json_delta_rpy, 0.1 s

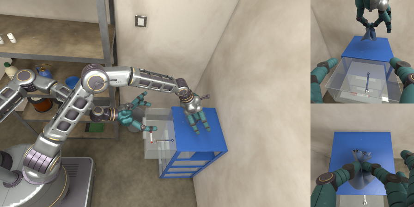R 348 -1090 1075, 1 -59 -81, -100 -1 0, 0, tips 0 -19 231, 37 124 232, 0 10 232, -37 124 232. L 347 -752 1047, 16 -95 -26, -99 -17 0, 161, tips 0 100 232, 37 -164 206, 0 -90 234, -37 -164 206. Camera -264 -627 2049, 57 -13 -81, -5 -99 13

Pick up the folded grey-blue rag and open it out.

{"right": {"position": {"x": -1.0, "y": 8.5, "z": 11.3}, "rotation": {"roll": -2.3, "pitch": -0.1, "yaw": 0.0}}, "left": {"position": {"x": -0.4, "y": 0.3, "z": -0.9}, "grip": 0.71, "thumb": {"thumb_x": 0.0, "thumb_y": -2.9, "thumb_z": 0.2}, "middle": {"middle_x": 0.0, "middle_y": 4.4, "middle_z": -0.3}}}
